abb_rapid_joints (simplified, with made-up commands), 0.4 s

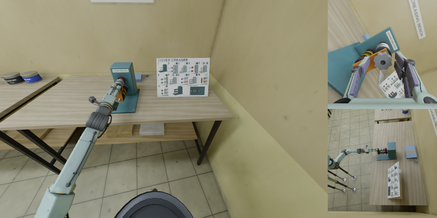R joints -83 62 75 120 -32 -33 84, 846 155 169, 99 -15 -2, -5 -47 88, 64. Torso joints 621. Base. Head -12 40. Camera 239 -17 510, 75 -15 -64, -20 -98 0
MoveAbsJ [-83.4,62.3,74.9,119.6,-32.5,-32.8,83.8], v10, fine, tool0;
g_MoveTo 63.8;
Set_torso [620.6];
Set_base [0.0,0.0,0.0];
Set_head [-11.5,40.1];

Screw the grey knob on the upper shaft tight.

MoveAbsJ [-82.8,60.9,73.7,119.8,-33.3,-34.0,81.4], v20, fine, tool0;
